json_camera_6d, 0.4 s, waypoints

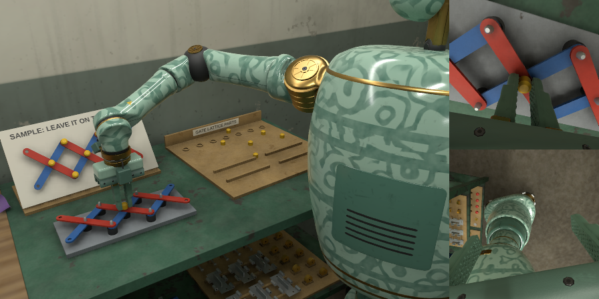R 712 -135 940, 3 91 42, 82 22 -53, 110. L -254 136 1082, 3 91 42, 84 -25 48, 16. Base. Camera 628, -3 -91 -42
{"right": {"position": [0.712, -0.135, 0.940], "rotation": [0.569, -0.362, 0.738, 0.822, 0.221, -0.526], "gripper": 0.110}, "left": {"position": [-0.254, 0.136, 1.082], "rotation": [-0.546, -0.340, 0.765, 0.837, -0.254, 0.485], "gripper": 0.016}, "base": [0.000, 0.000, 0.000]}

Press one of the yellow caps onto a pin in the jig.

{"right": {"position": [0.712, -0.135, 0.940], "rotation": [0.569, -0.362, 0.738, 0.822, 0.221, -0.525], "gripper": 0.110}, "left": {"position": [-0.254, 0.134, 1.081], "rotation": [-0.546, -0.341, 0.765, 0.837, -0.253, 0.485], "gripper": 0.000}, "base": [0.000, 0.000, 0.000]}
